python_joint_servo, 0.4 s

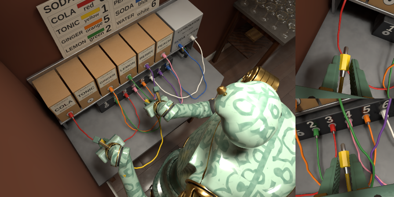R joints 12 2 -46 121 22 -136 105, 395 -87 189, 60 -23 -77, -36 -93 0, 17. L joints 11 21 -18 128 48 -108 53, 452 197 212, 63 -12 -77, -18 -98 0, 18. Torso joints 479. Base. Camera 164 313 1212, 22 -37 -90, -84 -55 2
right.servo_j([0.215, 0.043, -0.799, 2.104, 0.389, -2.368, 1.834])
right.gripper.move(0.017)
left.servo_j([0.191, 0.361, -0.309, 2.226, 0.844, -1.886, 0.917])
left.gripper.move(0.018)
torso.move(0.479)
base.move(0.000, 0.000, 0.000)

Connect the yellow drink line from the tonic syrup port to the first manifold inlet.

right.servo_j([0.214, 0.043, -0.799, 2.106, 0.389, -2.368, 1.834])
right.gripper.move(0.000)
left.servo_j([0.189, 0.363, -0.305, 2.227, 0.848, -1.884, 0.916])
left.gripper.move(0.000)
base.move(0.000, 0.002, 0.026)
